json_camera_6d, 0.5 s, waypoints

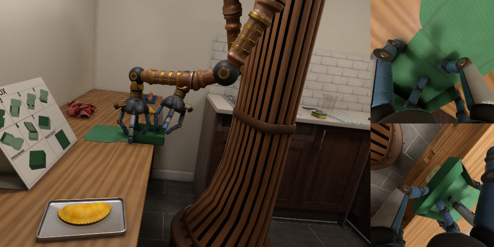R -111 27 1341, -43 90 1, -90 -43 -9, 33, tips 0 -26 179, 146 0 157, -1 26 179, -146 0 157. L -258 44 1313, -12 95 28, -99 -10 -9, 46, tips 0 31 178, 105 0 180, -1 -34 178, -109 0 178. Camera 1297, 13 -95 -28
{"right": {"position": [-0.111, 0.027, 1.341], "rotation": [0.081, 0.047, -0.996, -0.900, -0.426, -0.094], "gripper": 0.033, "thumb": [0.000, -0.026, 0.179], "index": [0.146, 0.000, 0.157], "middle": [-0.001, 0.026, 0.179], "ring": [-0.146, 0.000, 0.157]}, "left": {"position": [-0.258, 0.044, 1.313], "rotation": [0.059, 0.287, -0.956, -0.991, -0.101, -0.091], "gripper": 0.046, "thumb": [0.000, 0.031, 0.178], "index": [0.105, 0.000, 0.180], "middle": [-0.001, -0.034, 0.178], "ring": [-0.109, 0.000, 0.178]}}

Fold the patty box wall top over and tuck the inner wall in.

{"right": {"position": [-0.113, 0.041, 1.345], "rotation": [0.083, 0.045, -0.996, -0.932, -0.351, -0.094], "gripper": 0.032, "thumb": [0.000, -0.026, 0.179], "index": [0.146, 0.000, 0.157], "middle": [0.000, 0.026, 0.179], "ring": [-0.146, 0.000, 0.158]}, "left": {"position": [-0.257, 0.052, 1.315], "rotation": [0.059, 0.286, -0.956, -0.990, -0.105, -0.093], "gripper": 0.052, "thumb": [0.000, 0.032, 0.178], "index": [0.102, 0.000, 0.180], "middle": [-0.002, -0.039, 0.181], "ring": [-0.110, 0.000, 0.179]}}
